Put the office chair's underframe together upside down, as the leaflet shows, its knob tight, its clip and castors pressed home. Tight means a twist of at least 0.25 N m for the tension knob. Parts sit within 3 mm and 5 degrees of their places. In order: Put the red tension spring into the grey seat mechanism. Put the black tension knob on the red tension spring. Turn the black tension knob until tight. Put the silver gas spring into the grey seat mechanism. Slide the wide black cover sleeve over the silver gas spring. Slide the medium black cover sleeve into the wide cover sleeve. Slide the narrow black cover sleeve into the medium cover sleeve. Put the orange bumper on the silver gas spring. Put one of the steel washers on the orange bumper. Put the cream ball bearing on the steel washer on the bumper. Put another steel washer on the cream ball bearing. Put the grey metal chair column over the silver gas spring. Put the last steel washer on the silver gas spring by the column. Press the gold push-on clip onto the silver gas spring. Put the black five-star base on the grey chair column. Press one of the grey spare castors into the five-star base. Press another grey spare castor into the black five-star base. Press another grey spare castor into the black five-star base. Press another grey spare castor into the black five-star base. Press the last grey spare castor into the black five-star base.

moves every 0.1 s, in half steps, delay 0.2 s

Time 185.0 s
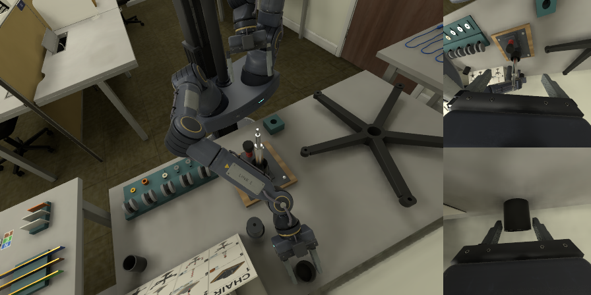C553 R527673259525562426595500532064e453598339 L504602394501585448600500503110e545531487

hold
hold
R500498502500500500497
hold
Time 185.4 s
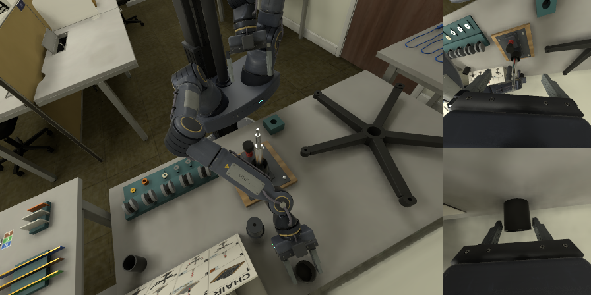C553 R527673259525562426595500532061e453598339 L504602394501585448600500503110e545531487

R500496502500500500497
hold
R500498502500500500497
hold
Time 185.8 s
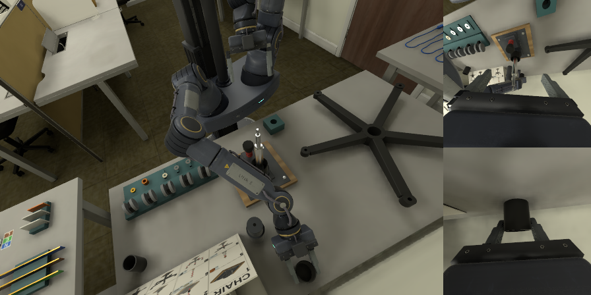C553 R527673259525562426595500532055e453598339 L504602394501585448600500503110e545531487

R500498502500500500497
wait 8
R500476502
R497452504
R499426506
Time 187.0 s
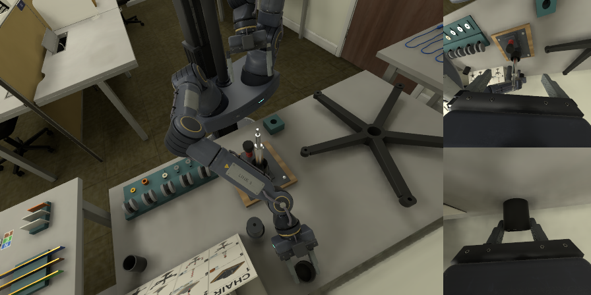C553 R527673259525562426595500532053e453597339 L504602394501585448600500503110e545531487

R501410508e486452512
R501398506
R497400508
R498396510500498500500
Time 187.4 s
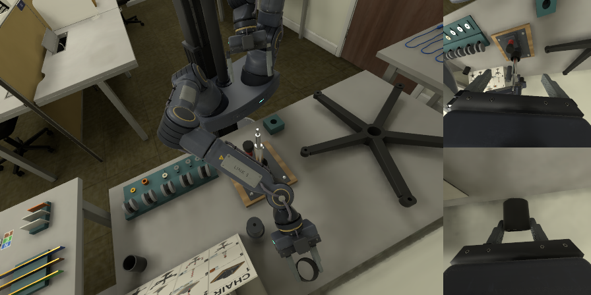C553 R526656260525562426595500532053e450586342 L504602394501585448600500503110e545532487

R495400517500494500500
R489404526500486500500e455450522
R481410537500478500500
R478424545500470500500
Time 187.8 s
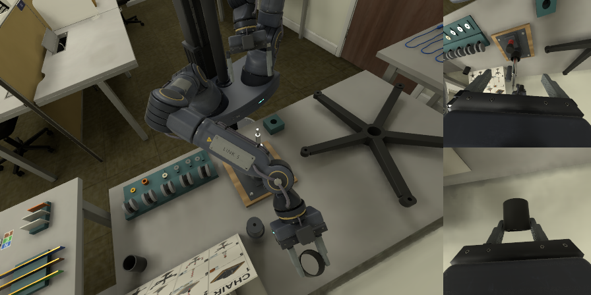C553 R525635263528562427593500536053e444574347 L504602394501585448600501503110e545531487

R479434549500466500500
R479440551500464500500
R478444553500464500500
R476446553500464500500e429500520
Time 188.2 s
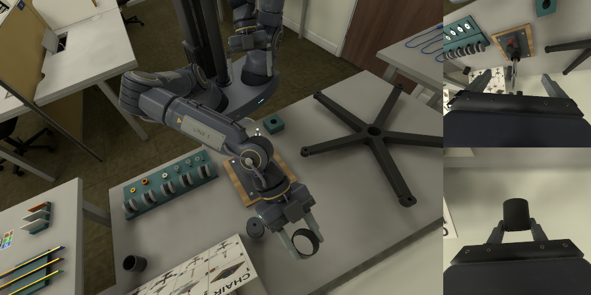C553 R521621271541562433585500552053e433567352 L504602394501585448600500503110e545531487

R478446553500464498500
R479448551500466498500
R476446553500464500500
R478452555500464500500
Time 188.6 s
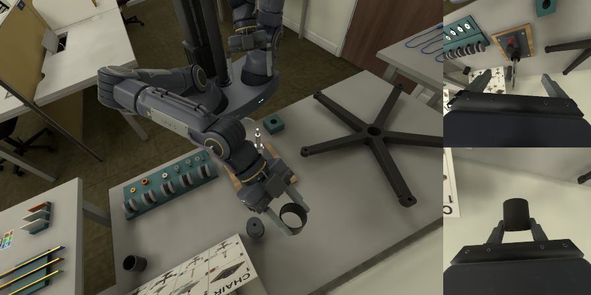C553 R516608283559562448566500575053e415566358 L504602394501585448600501503110e545531487

R482460556500464500500e455534502
R486470556502468500500
R488480555502470500500
R490486557500470498500
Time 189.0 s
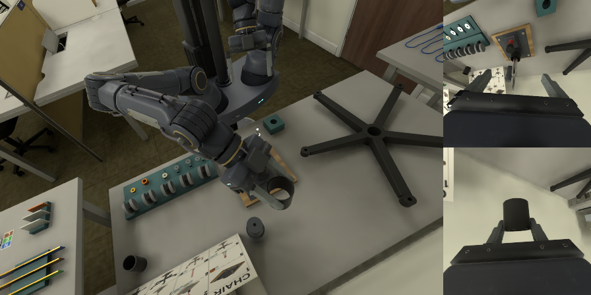C553 R512598295570562465545501590053e406571360 L504602394501585448600500503110e545531487

R492492557500472498500
R494494558500472500500
R495494558500472500500
R495494558502472500500e487530492
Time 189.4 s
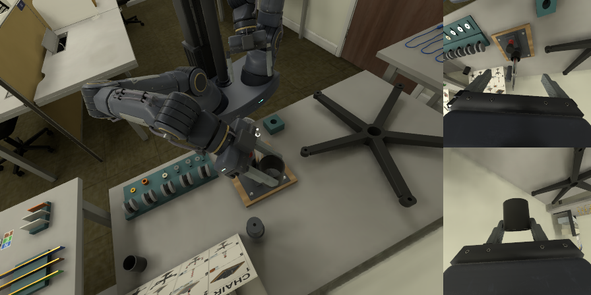C553 R510595307576562480525500597053e400576360 L504602394501585448600500503110e545531487

R495496560502472500500
R495496560500472500500
R494494558500472500500
R493494560500470500500
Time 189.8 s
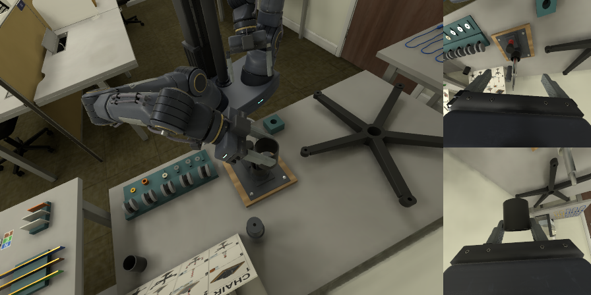C553 R509595319579562497504500600053e398581359 L504602393501585448600500503110e545531487

R493496560500472500500
R494496558500472500500
R493494560502472500500
R493494560502472500500
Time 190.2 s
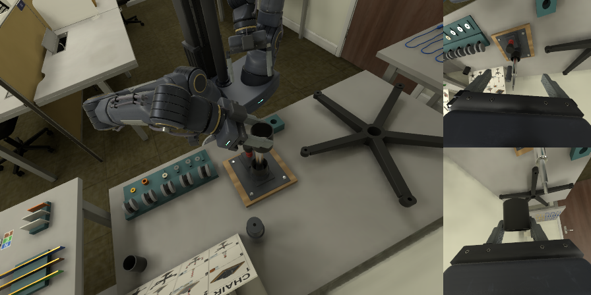C553 R508594330578562511486500599053e397584358 L504602394501585448600500503110e545531487

R492494555500474500500e506518489
R494496546500478500500
R496498532500486500500
R497498516
